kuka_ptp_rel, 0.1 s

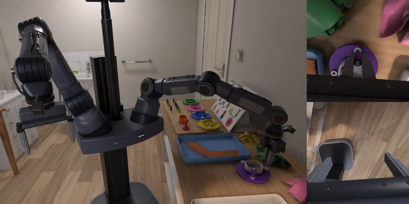R joints 3 9 -8 95 -19 73 -5, 410 -344 1099, 0 0 -100, 0 -100 0, 110. L joints 15 71 -46 38 28 68 28, 599 497 836, 0 0 -100, 91 -41 0, 14. Torso joints 548. Base. Camera 1014 -330 1410, -82 46 -34, 50 87 -3

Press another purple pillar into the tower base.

L: GRIP(0.0)
